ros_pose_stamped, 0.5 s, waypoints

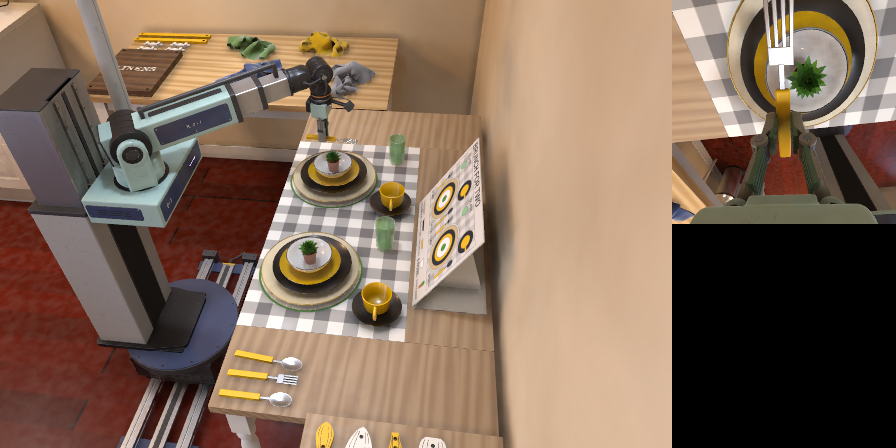R 551 289 150, 0 -1 -100, -9 -100 1, 15. Camera 855 -1214 1181, -13 72 -68, 99 14 -4
pose: {position: {x: 0.5513, y: 0.2893, z: 0.1497}, orientation: {x: 0.999, y: -0.047, z: 0.001, w: 0.003}}
gripper: {position: 0.0149}

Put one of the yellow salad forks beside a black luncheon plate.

pose: {position: {x: 0.5602, y: 0.4096, z: 0.0859}, orientation: {x: 0.999, y: -0.043, z: 0.001, w: 0.001}}
gripper: {position: 0.0000}
